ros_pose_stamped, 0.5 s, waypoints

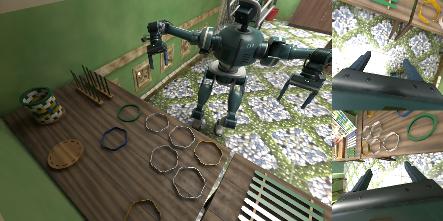R 437 -415 238, 60 36 -72, -3 -88 -47, 90. L 487 269 224, 38 -10 -92, -25 -97 0, 90. Base. Camera 1186 -117 732, -64 -21 -74, -33 94 2
right_pose: {position: {x: 0.4369, y: -0.4150, z: 0.2380}, orientation: {x: -0.922, y: 0.087, z: -0.303, w: 0.224}}
right_gripper: {position: 0.0904}
left_pose: {position: {x: 0.4870, y: 0.2687, z: 0.2239}, orientation: {x: 0.972, y: -0.122, z: 0.198, w: 0.024}}
left_gripper: {position: 0.0896}
base: {forward: 0.0000, left: 0.0000, turn_left: 0.000}

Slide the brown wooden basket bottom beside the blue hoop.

right_pose: {position: {x: 0.4591, y: -0.3582, z: 0.2021}, orientation: {x: -0.943, y: 0.026, z: -0.241, w: 0.230}}
left_pose: {position: {x: 0.4868, y: 0.2680, z: 0.2237}, orientation: {x: 0.972, y: -0.122, z: 0.198, w: 0.024}}
